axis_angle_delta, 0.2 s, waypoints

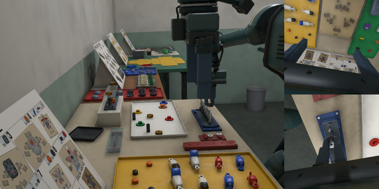R 285 -192 97, 0 0 -100, 100 3 0, 12. L 426 376 305, 0 0 -100, 0 100 0, 110. Base. Camera 514 903 429, 2 -97 -26, -100 -1 -4

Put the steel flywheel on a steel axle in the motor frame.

right position: 0.0 -0.1 -1.4; rotation: 0.08 -0.17 0.98 0.9; gripper: 0.0
left position: 0.0 0.0 0.0
base: 0.0 0.0 0.0
